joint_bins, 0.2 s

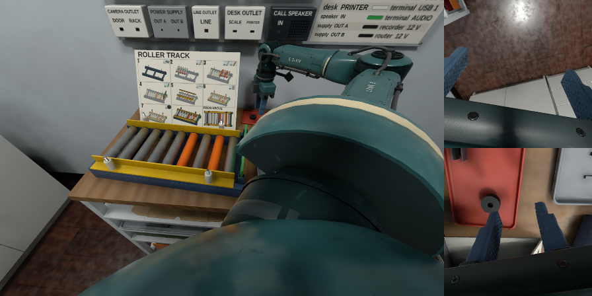R joints 75 102 -80 83 -86 86 118, 286 -649 86, 0 0 -100, -69 72 0, 40. L joints -25 131 30 98 127 -84 25, 433 340 257, 0 0 -100, 0 100 0, 110. Torso joints 325. Base. Head -56 45. Camera 75 -67 455, 40 -58 -71, -83 -56 0

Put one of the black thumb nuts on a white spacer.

123 109 125 95 129 120 148 92 128 128 128 128 128 128 128 255 128 128 128 128 128 128
